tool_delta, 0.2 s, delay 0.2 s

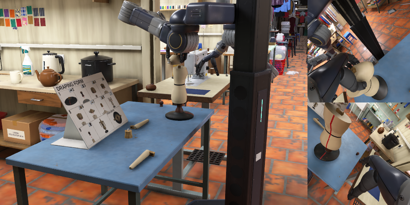R 316 299 1909, 0 100 0, -97 0 24, 96, tips 15 -12 123, 21 106 124, 4 106 125, -13 106 122, -28 105 102. L 110 192 1709, 0 100 -1, -83 1 55, 59, tips 15 -11 124, 21 -85 125, 4 -85 125, -13 -81 122, -28 -82 109. Base. Camera 520, 0 24 97, 100 1 0

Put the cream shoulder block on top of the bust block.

R500500500t500500501i500500501m500500500r500500500l500500500 L446506507500499457486t499480497i500512499m500507499r500504500l500499500 B500500500
